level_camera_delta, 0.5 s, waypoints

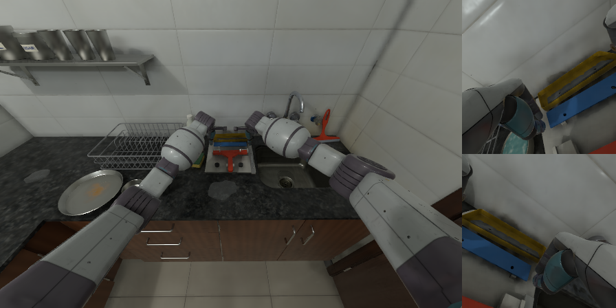R 119 596 777, 6 100 6, 7 -6 100, 0, tips 22 45 153, 24 71 155, 8 54 93. L -125 592 775, -6 100 7, 7 7 -99, 0, tips 22 -45 153, 24 -70 155, 8 -54 93. Base. Head 0 42. Camera 645, 0 67 74, 100 0 0

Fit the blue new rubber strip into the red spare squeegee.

R498513500500500501500t500500500i500500500m500500500 L499518500500500501501t500500500i500500500m500500500 B500500500
